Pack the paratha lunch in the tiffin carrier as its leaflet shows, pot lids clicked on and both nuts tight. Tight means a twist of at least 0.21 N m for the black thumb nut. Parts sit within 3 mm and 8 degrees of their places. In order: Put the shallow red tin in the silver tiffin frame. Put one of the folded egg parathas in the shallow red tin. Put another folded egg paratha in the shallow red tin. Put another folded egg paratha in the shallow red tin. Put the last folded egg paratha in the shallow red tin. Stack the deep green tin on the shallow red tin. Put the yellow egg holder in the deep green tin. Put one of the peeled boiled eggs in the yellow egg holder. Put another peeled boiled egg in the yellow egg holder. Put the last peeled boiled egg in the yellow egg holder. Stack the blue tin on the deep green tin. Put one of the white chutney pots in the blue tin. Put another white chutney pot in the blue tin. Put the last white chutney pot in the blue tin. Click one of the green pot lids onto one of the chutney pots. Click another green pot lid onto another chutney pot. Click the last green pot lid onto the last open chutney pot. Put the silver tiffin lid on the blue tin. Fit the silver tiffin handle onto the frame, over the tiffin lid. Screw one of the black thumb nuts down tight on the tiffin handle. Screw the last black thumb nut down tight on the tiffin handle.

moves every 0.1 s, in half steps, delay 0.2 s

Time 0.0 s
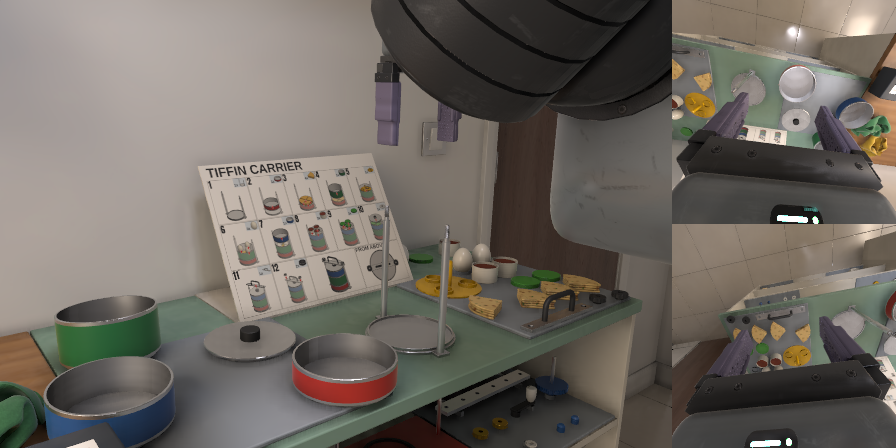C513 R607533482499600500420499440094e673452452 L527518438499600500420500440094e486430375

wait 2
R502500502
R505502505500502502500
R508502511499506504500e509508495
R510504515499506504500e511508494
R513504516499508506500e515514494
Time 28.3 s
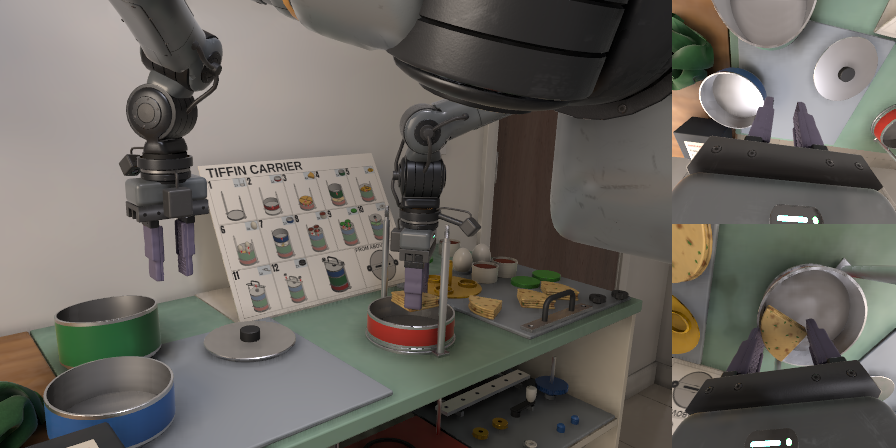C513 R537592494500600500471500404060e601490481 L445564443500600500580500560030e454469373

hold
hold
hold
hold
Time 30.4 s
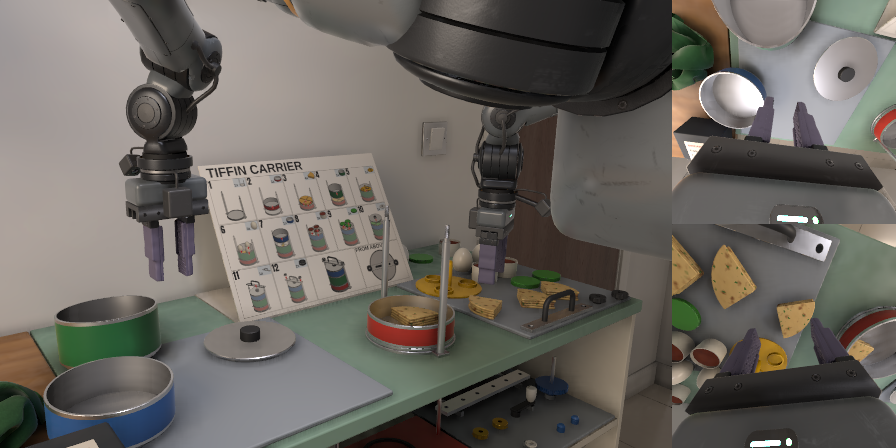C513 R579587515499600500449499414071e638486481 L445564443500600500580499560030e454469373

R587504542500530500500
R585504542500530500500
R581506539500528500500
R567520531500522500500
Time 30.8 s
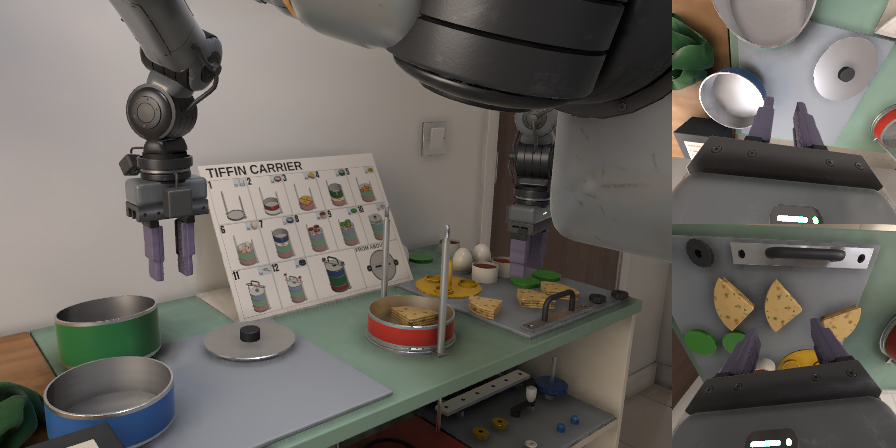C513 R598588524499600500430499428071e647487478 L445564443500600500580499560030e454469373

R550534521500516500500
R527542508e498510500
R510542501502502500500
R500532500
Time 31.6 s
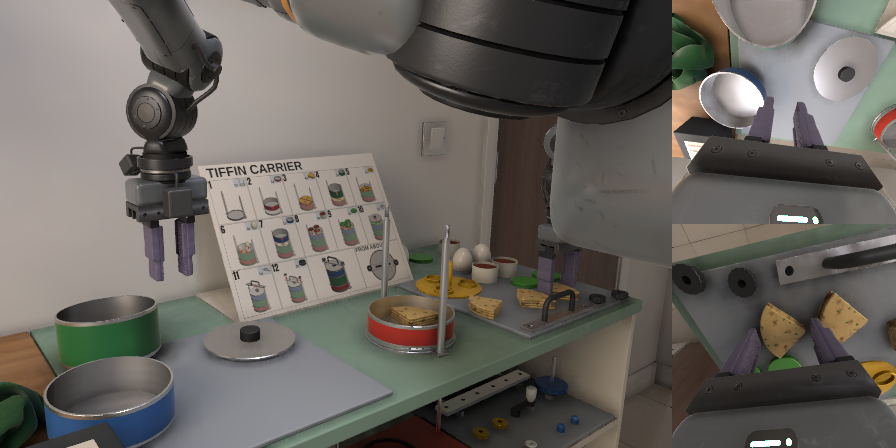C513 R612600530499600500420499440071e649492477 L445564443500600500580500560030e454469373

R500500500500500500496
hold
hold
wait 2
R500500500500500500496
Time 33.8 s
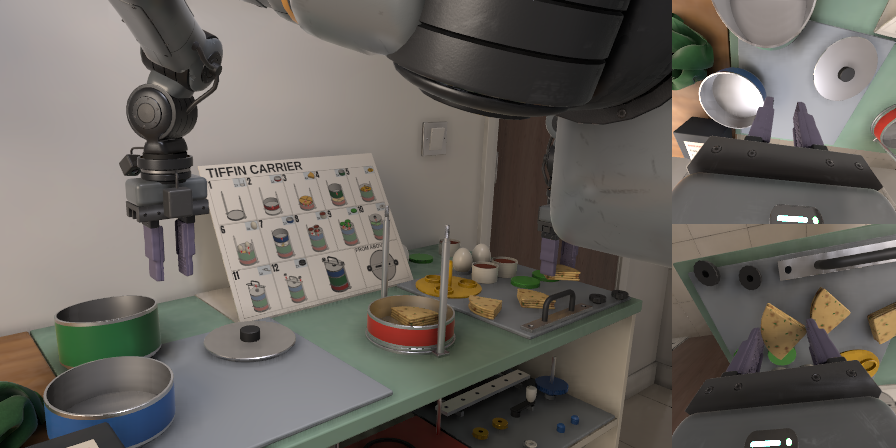C513 R610587529499600500425500434060e652487476 L445564443500600500580499560030e454469373

R469500484500464500500
R471500484500464500500e491490505
R471500484500464500500e489488506
R470500486500464502500
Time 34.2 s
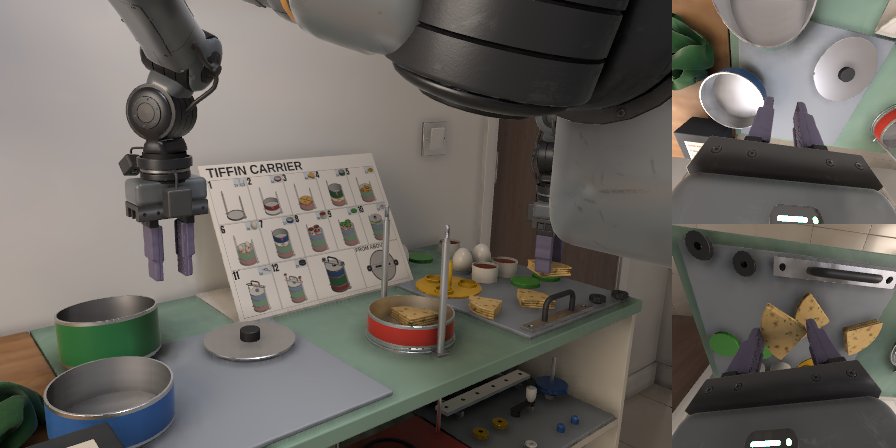C513 R604587526500600499446499416060e649486477 L445564443500600500580500560030e454469373

R471500484500464500500
R473498482500464500500
R471498484500464500500
R472500486500464500500
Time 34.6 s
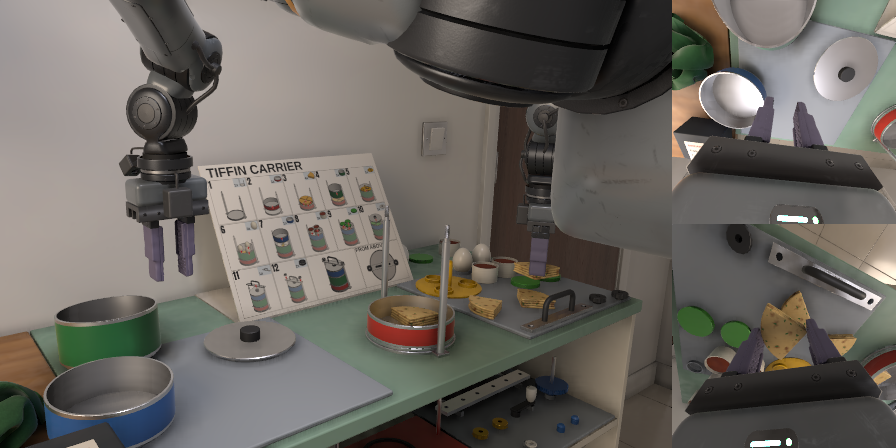C513 R598587522500600500471500404060e647485478 L445564443500600500580500560030e454468374

R474500488500464500500
R474500488500466500500
R472500486500466500500e482490505
R470500486500464500500e481488505
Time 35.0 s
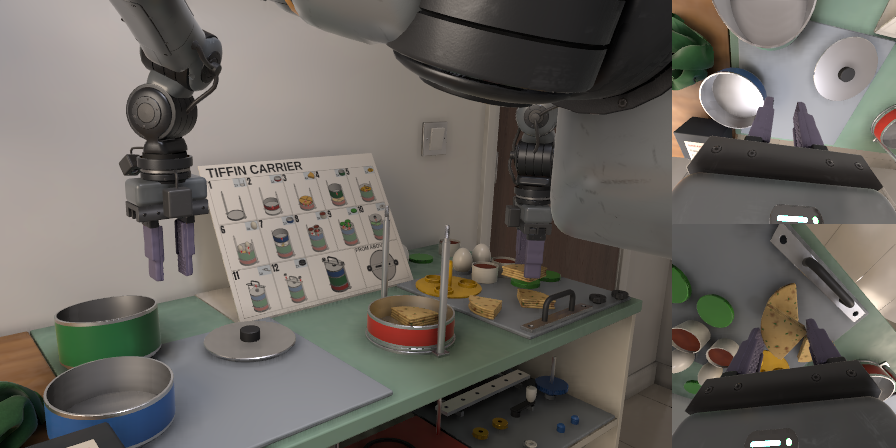C513 R592587519500600500499500400060e644484479 L445564443500600500580500560030e454468374

R471498484500464500500
R471498484500464500500
R471500484500464500500
R469500484500464500500
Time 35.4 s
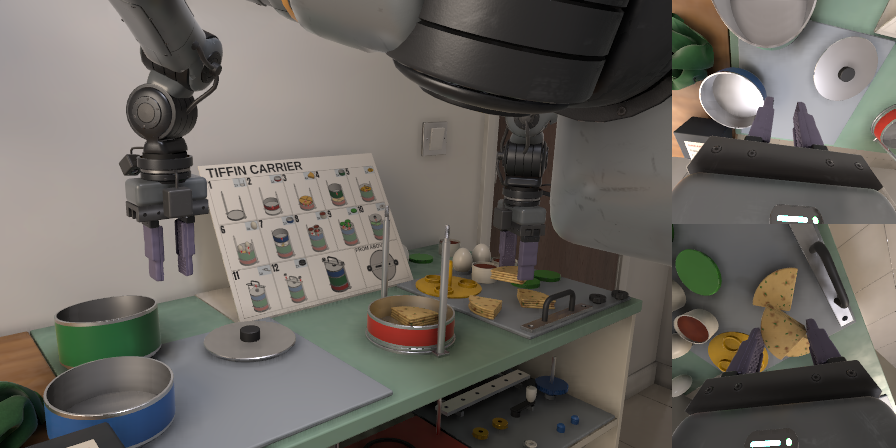C513 R585586516500600500526500404060e640482480 L445564443500600500580500560030e454469373

R471500484500464500500
R471500484500464500500
R472500486500464500500e486506504
R472500486500464500500
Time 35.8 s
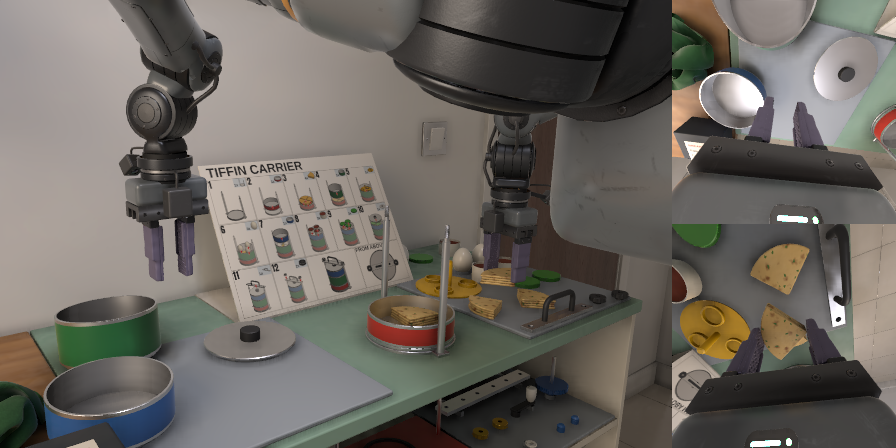C513 R578587512500600500552500415060e635481481 L445564443500600500580500560030e454469373

R472500486500464500500
R470500486500464500500
R472500486500464500500
R472500486500464500500
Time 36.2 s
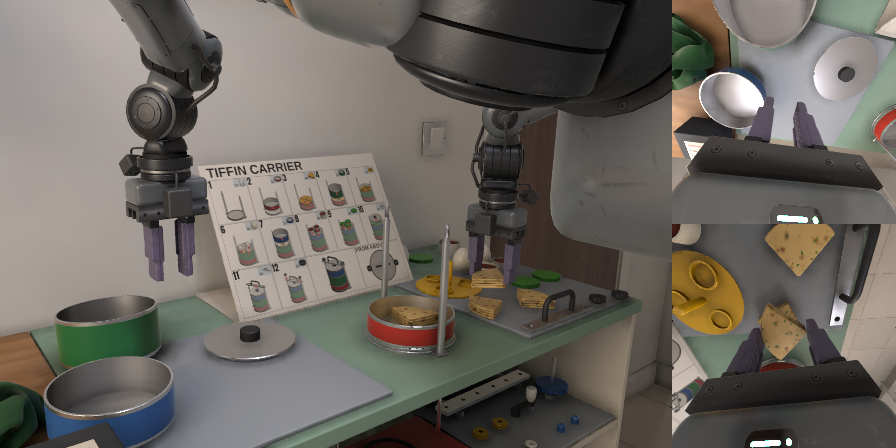C513 R572587509500600500574500433060e631482482 L445564443500600500580500560030e454469374

R472498486500464500500
R469498484500466500500
R458500476500468500500
R444502466498470500500e452494501
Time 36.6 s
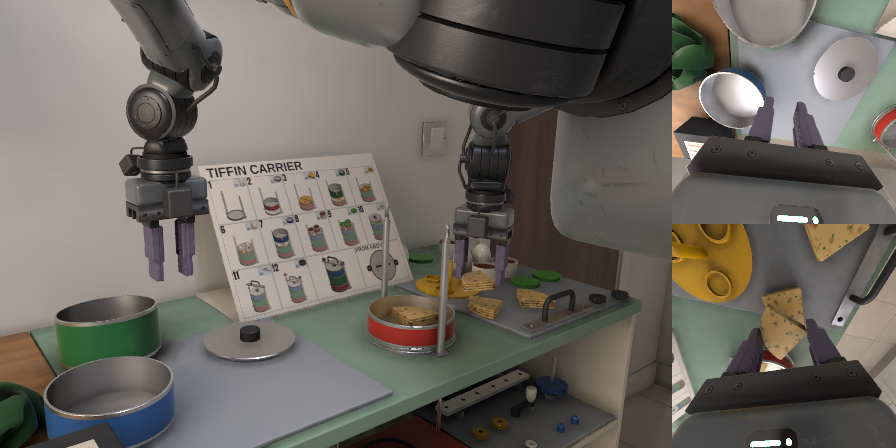C513 R565587506501600500590499456060e626481482 L445564443500600500580500560030e454469374

R435504459500480500500e443496500
R431502458500490500500e441500499
R431502456
R431502456
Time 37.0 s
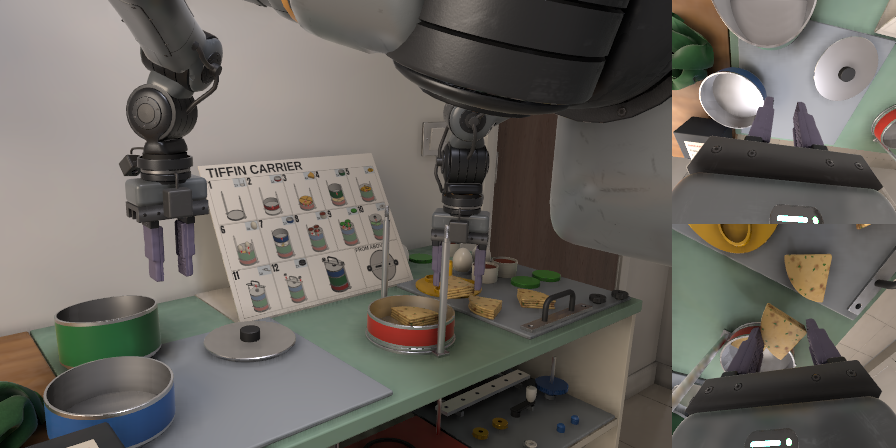C513 R552587497501600500596499471060e614480482 L445564443500600500580500560030e454469373

R429502460
R428504466
R433502482
R441502495
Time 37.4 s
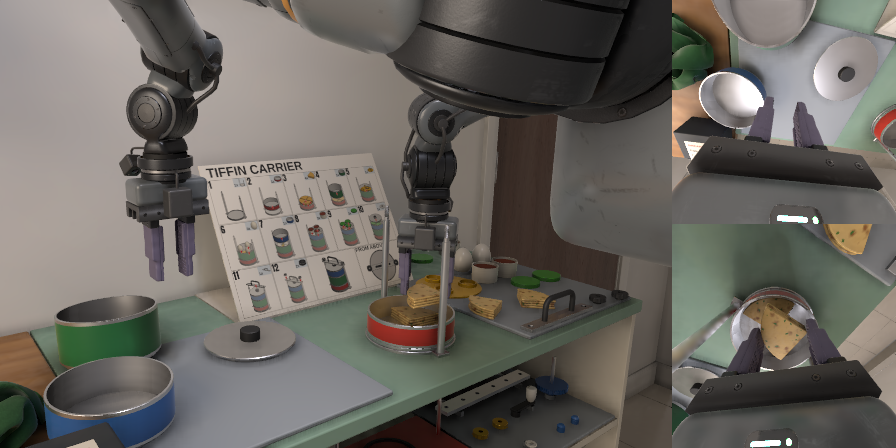C513 R536588488501600499596499471060e600483481 L445564443500600500580500560030e454469373

R454508503500500502500
R466514503
R484518502
R496518503
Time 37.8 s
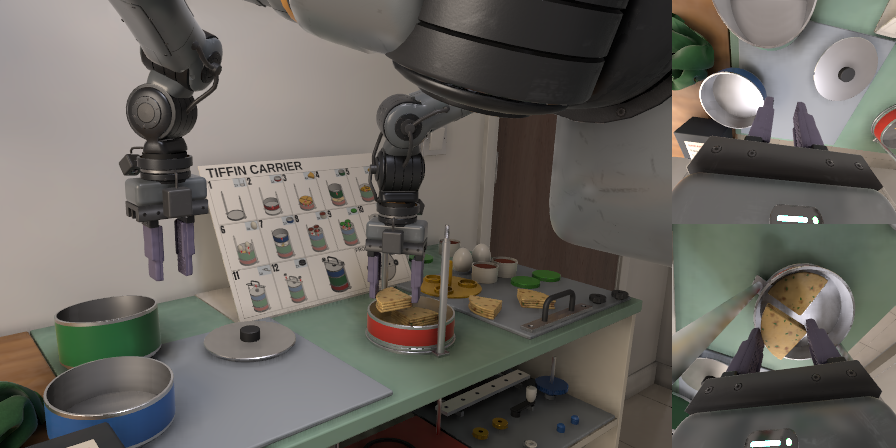C513 R525590488500600499596500471060e590485478 L445564443500600500580500560030e454469373

R502510502
hold
R500500500
hold
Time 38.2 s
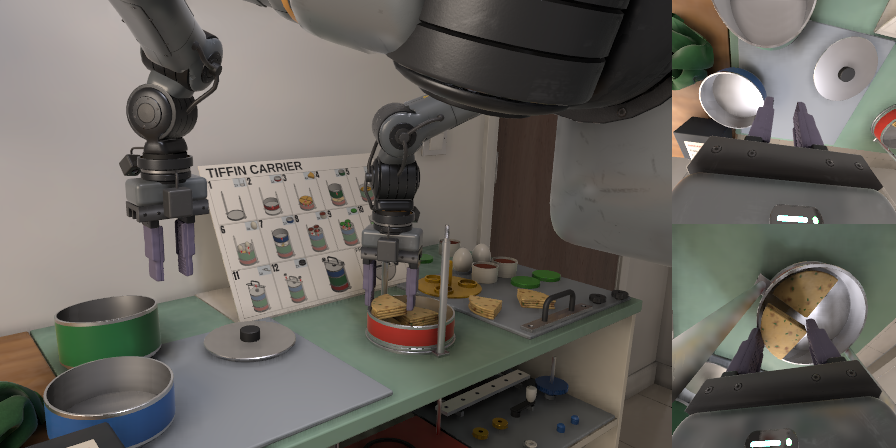C513 R525592488500600500596500471060e589487478 L445564443500600500580500560030e454469373

R500500500500500500514
R500500500500500500508
hold
hold
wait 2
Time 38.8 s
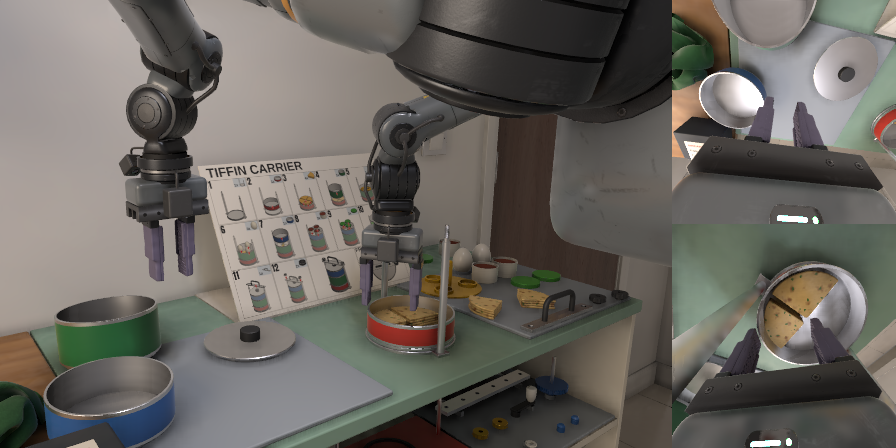C513 R525592488500600499596500471068e589487478 L445564443500600500580500560030e454469373

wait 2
R502488500
R506478499500500500503e506480501
R522482499
R540490498
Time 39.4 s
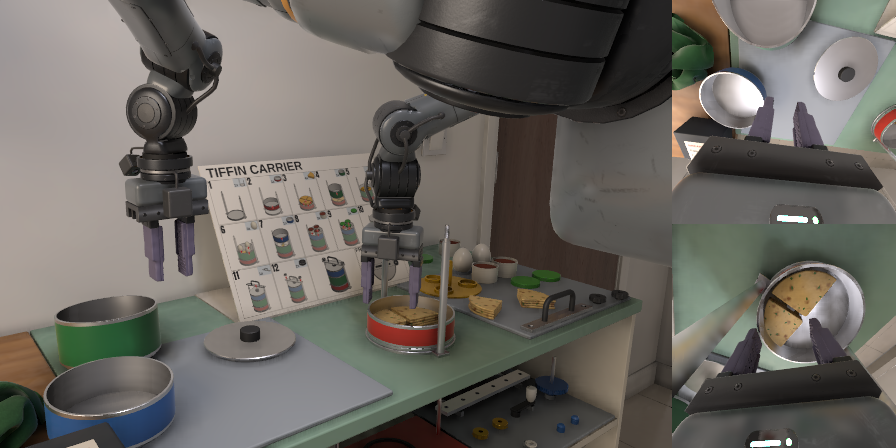C513 R526590488500600499596500471068e590485478 L445564443500600500580500560030e454469373

R557494500500498498500
R564492507500496500500
R570494524500492500500
R575496540500488500500
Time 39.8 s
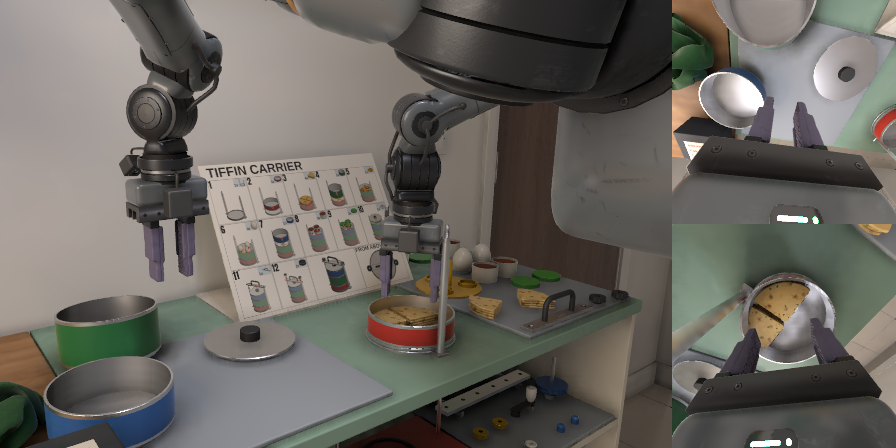C513 R537588488500600500596500472071e601482481 L445564443500600500580499560030e454468374

R576498547500484500500e561486505
R573502546500482500500
R567502543500476500500
R558504540500470498500
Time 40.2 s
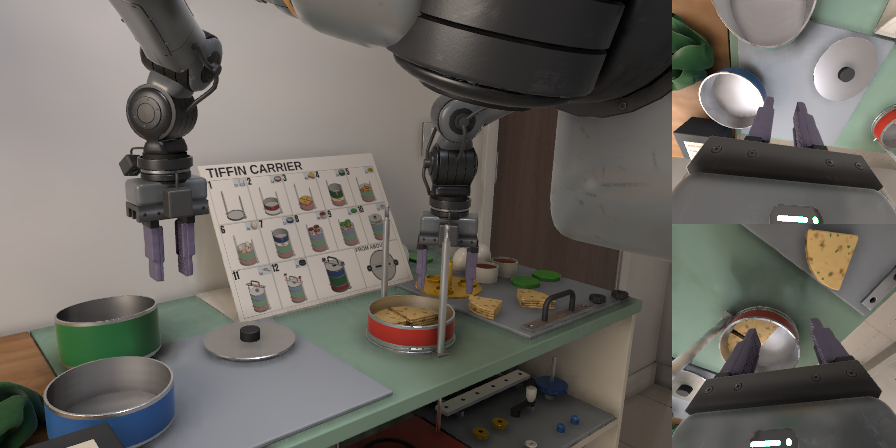C513 R553587498500600500599500484071e616480482 L445564443500600500580499560030e454469373

R550504535500466498500e538508500
R543502528500466500500e534512499
R538504527500468500500e534510499
R536506525500470500500e526514498
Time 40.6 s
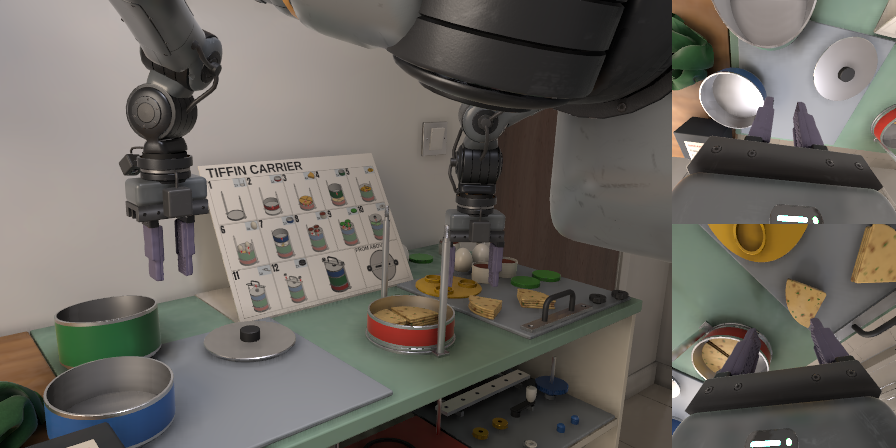C513 R565588506501600500600499509071e624481482 L445564443500600500580499560030e454469373

R530520522500476500500
R523536517500482500500
R511542508
R503540504500498500500
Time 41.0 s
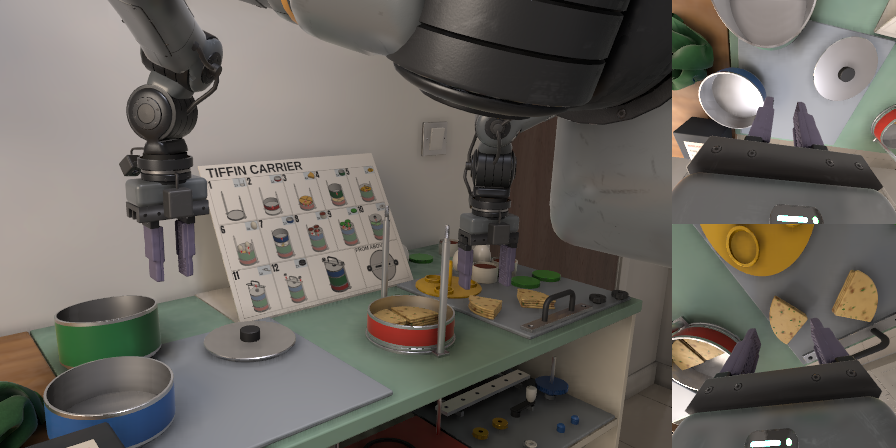C513 R572592511500600500596500528071e628484482 L445564443500600500580499560030e454469373

R500530500
R500520500
R500510500
hold
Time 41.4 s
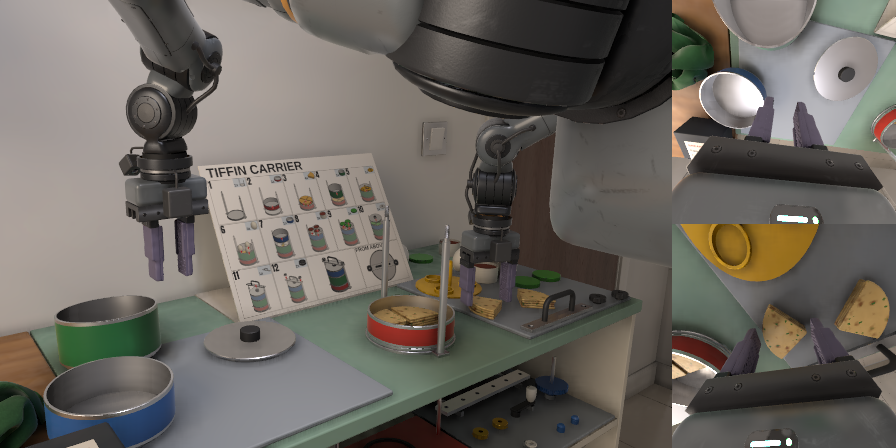C513 R572599511501600499596500529071e626488483 L445564443500600500580500560030e454469373

hold
R500500500500500500496
hold
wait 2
R500500500500500500496
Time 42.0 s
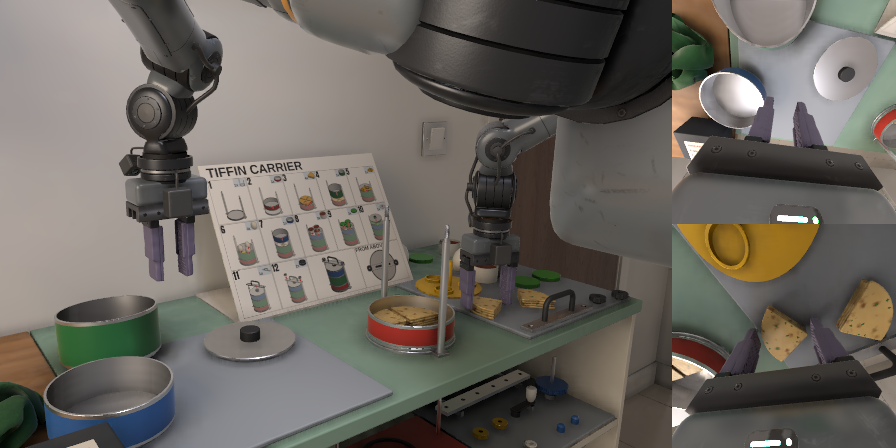C513 R572600511501600500596500529067e626488483 L445564443500600500580500560030e454469373

hold
R500500500500500500496
hold
R500498500500500500496
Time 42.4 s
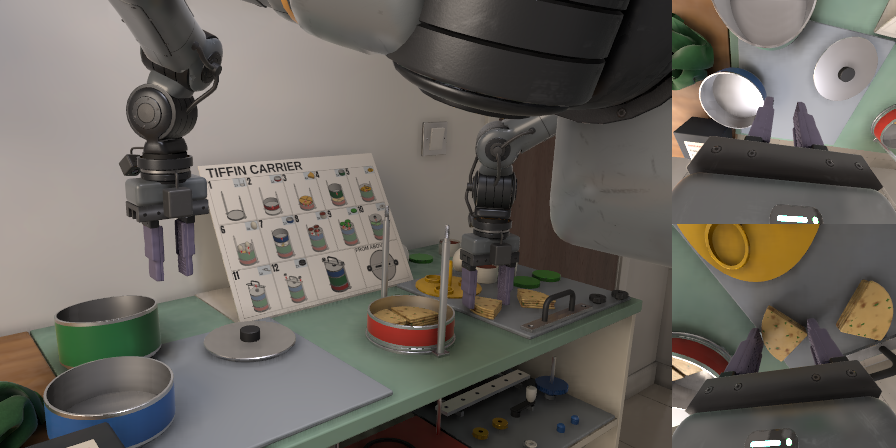C513 R572600511501600500596500529060e626488483 L445564443500600500580500560030e454469373

hold
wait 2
R500488500
R500476500
R500464500
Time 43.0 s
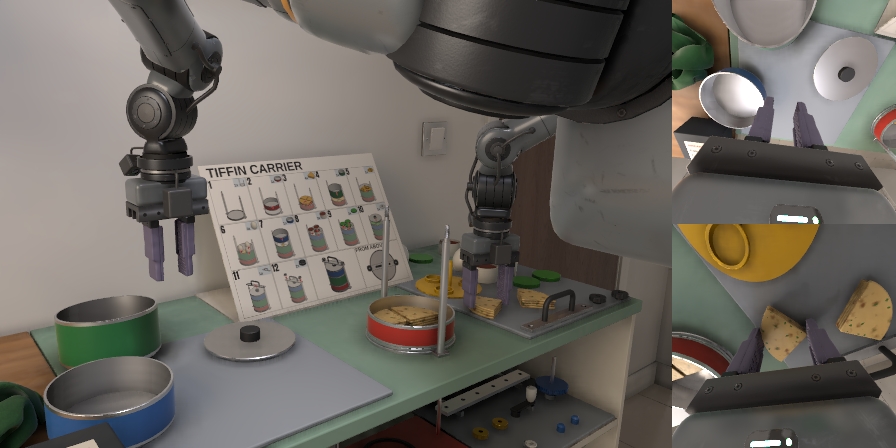C513 R572599511501600500596500529060e627487483 L445564443500600500580500560030e454469373

R500456498500498500500
R500452498500490500500
R497458496500480500500
R495476493500470500500
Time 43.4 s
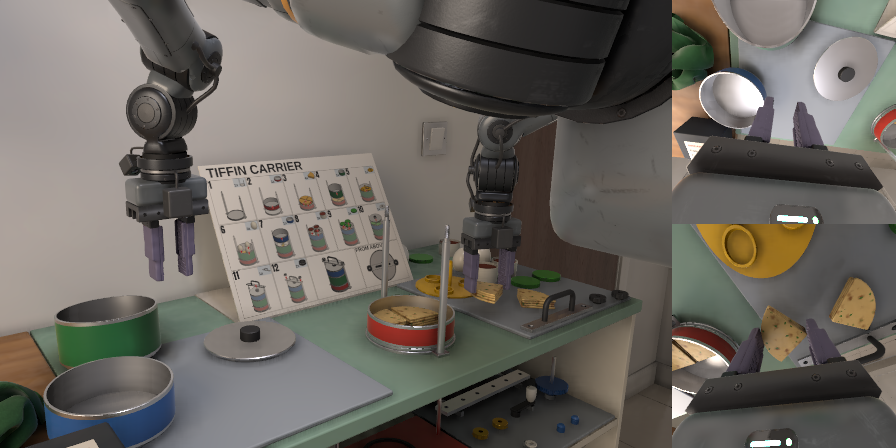C513 R572590511500600500595500532060e630483482 L445564443500600500580499560030e454469373

R493492493500466500500
R493498493500464500500e496504501
R491500493500464500500e494506501
R493500491500464500500
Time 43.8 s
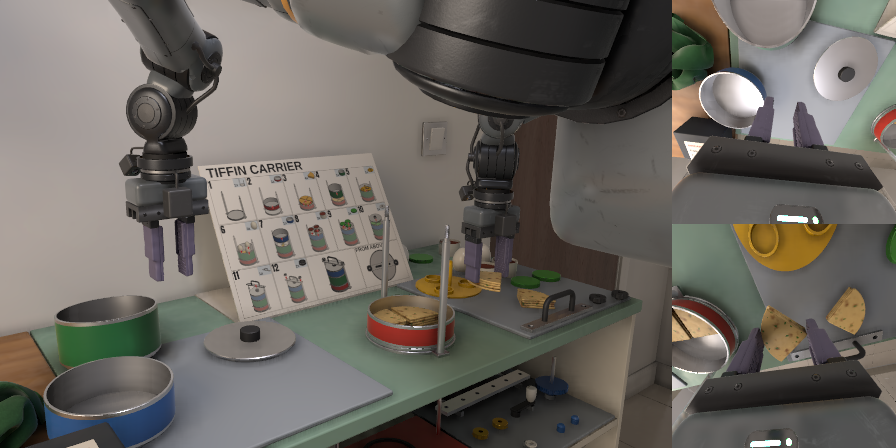C513 R571586509500600500584500554060e630481482 L445564443500600500580500560030e454469373

R495500491500464500500
R493500493500466500500
R493500493500466500500
R493500493500464500500
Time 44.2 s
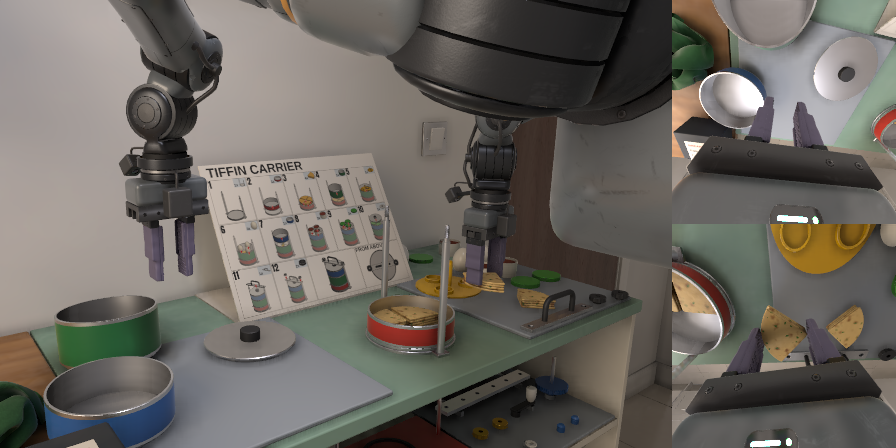C513 R569586507501600500566500575060e629481482 L445564443500600500580500560030e454469373

R495500493500464500500
R495500491500464500500
R493500491500464500500e502508502
R493498493500464500500
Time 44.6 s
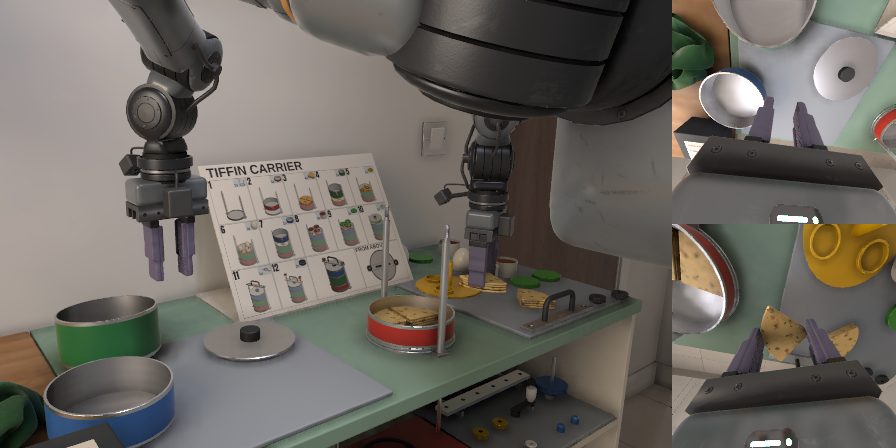C513 R568586506500600500542499591060e627480482 L445564443500600500580500560030e454469373

R495500493500466500500
R493500493500466500500
R493500491500464500500
R493500491500464500500
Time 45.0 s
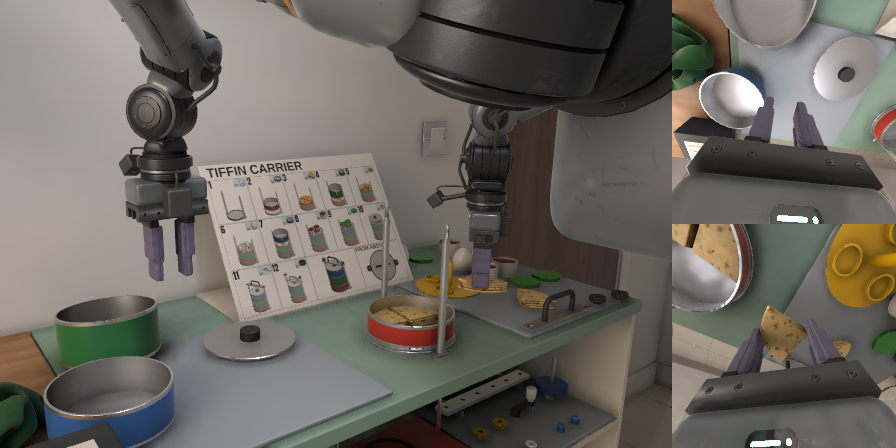C513 R566586504500600501516499599060e627480482 L445564443500600500580500560030e454469374

R493500493500464500500
R493500493500464500500
R491500491500466500500e496508501
R473500484500472500500e484512502
